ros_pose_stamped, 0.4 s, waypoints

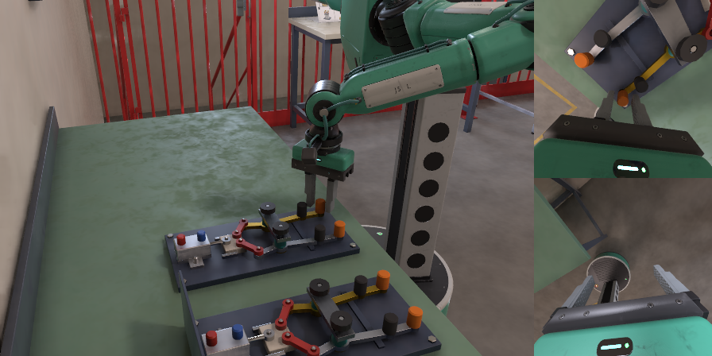R 456 -321 1144, -1 0 -100, -9 -100 0, 110. L 317 576 904, 0 0 -100, 81 -58 0, 32. Base. Camera 471 1393 1397, -5 -88 -47, -100 6 0
right_pose: {position: {x: 0.4557, y: -0.3212, z: 1.1438}, orientation: {x: -0.999, y: 0.045, z: 0.003, w: 0.001}}
right_gripper: {position: 0.1100}
left_pose: {position: {x: 0.3174, y: 0.5764, z: 0.9044}, orientation: {x: 0.890, y: 0.456, z: -0.001, w: 0.001}}
left_gripper: {position: 0.0322}
base: {forward: 0.0000, left: 0.0000, turn_left: 0.000}

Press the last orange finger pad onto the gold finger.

right_pose: {position: {x: 0.4557, y: -0.3211, z: 1.1436}, orientation: {x: -0.999, y: 0.045, z: 0.003, w: 0.001}}
left_pose: {position: {x: 0.3172, y: 0.5768, z: 0.9147}, orientation: {x: 0.890, y: 0.456, z: -0.001, w: 0.000}}
left_gripper: {position: 0.0271}
